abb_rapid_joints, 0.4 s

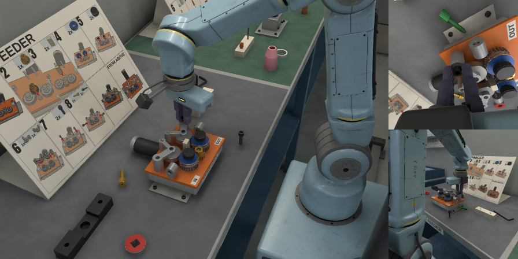R joints -18 5 0 116 -19 70 104, 412 112 85, 0 0 -100, -96 27 0, 12. Torso joints 356. Camera 63 773 698, 33 -68 -66, -91 -41 -3
MoveAbsJ [-17.6,4.5,0.0,115.9,-19.0,69.9,103.8], vmax, fine, tool0;
g_MoveTo 11.8;
Set_torso [355.6];

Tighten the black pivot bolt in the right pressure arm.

MoveAbsJ [-19.6,4.0,-2.6,116.7,-18.8,69.4,149.3], vmax, fine, tool0;
g_MoveTo 0.0;
